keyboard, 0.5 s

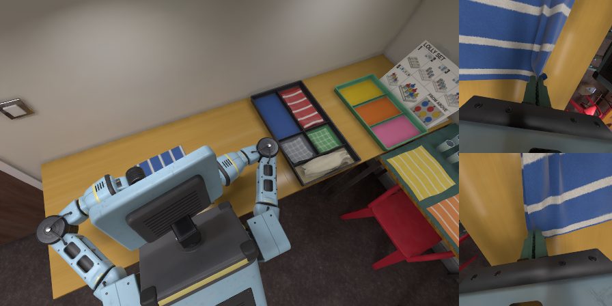R -68 1107 328, 0 100 0, -41 0 91, 2. L -299 1066 281, 11 96 -26, 38 -28 -88, 3. Base. Camera 1943, 4 89 46, 100 -4 0

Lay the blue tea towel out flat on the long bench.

R> x1 L> d1 r2 k1 l1 x2
